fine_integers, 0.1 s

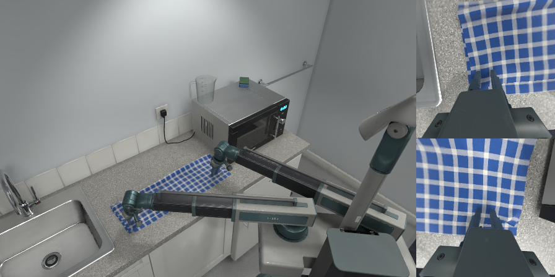R 449 541 926, 17 17 -97, 71 -71 0, 21. L 76 907 928, 21 20 -96, 71 -71 1, 22. Camera -704 448 2107, 78 9 -62, 12 -99 0
44917,54059,92561,-28019,-11611,-3428,2150,7571,90732,92803,-27804,-11502,-4096,2207

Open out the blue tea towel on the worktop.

44307,53640,92486,-28025,-11614,-3415,2154,7104,90371,92761,-27823,-11502,-4090,2207
